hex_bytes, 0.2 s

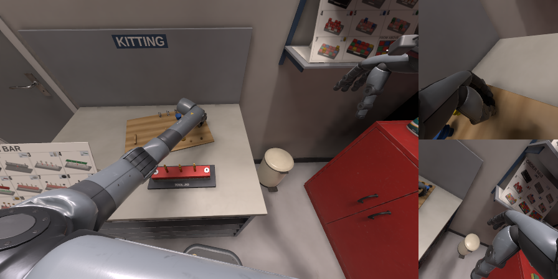R 372 233 336, 0 100 0, 18 0 98, 96, tips 17 -13 122, 29 106 123, 6 107 125, -18 107 121. L -55 625 647, 1 100 0, -31 0 -95, 17, tips 17 -31 123, 25 -65 124, 6 -64 124, -13 -40 61. Base. Head 10 50. Camera 1500, 0 77 64, 100 0 0

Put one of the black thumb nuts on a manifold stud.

800800800800800800000800800800800800800800800800800800800800800800800800800F9E7F584382880D7DC8198007D081B8008007F2800800800800800
